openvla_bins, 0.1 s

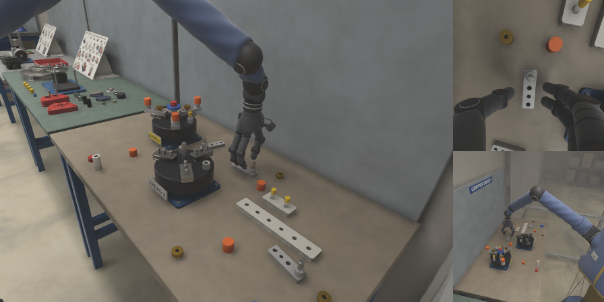R 72 25 967, -6 87 48, -66 33 -67, 51, tips 0 -38 177, 15 36 178, -15 36 178. Base. Camera 540, 5 -88 -48

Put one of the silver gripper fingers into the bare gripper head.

128 128 129 128 128 128 80 128 130 128 128 126 128 128 125 128 128 128 128
